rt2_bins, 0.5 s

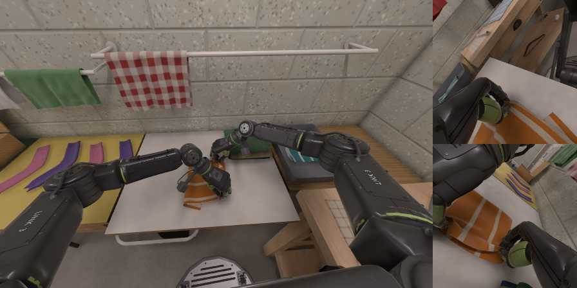R 539 -86 31, 1 6 -100, 17 98 6, 0, tips 17 44 122, 21 57 125, 4 54 124, -13 52 121, -28 54 110. L 374 -61 27, 5 -2 -100, 47 88 1, 0, tips 16 -43 122, 20 -58 125, 4 -58 125, -13 -53 122, -27 -56 109. Base. Head -8 45. Camera 105 -12 588, 70 -10 -71, -14 -99 0

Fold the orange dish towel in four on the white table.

0 128 129 127 128 128 128 255 128 128 128 128 128 128 128 128 128 128 128 128 128 128 128 128 129 128 128 128 128 255 128 128 128 128 128 128 128 128 128 128 128 128 128 128 128 128 128 128 128 128
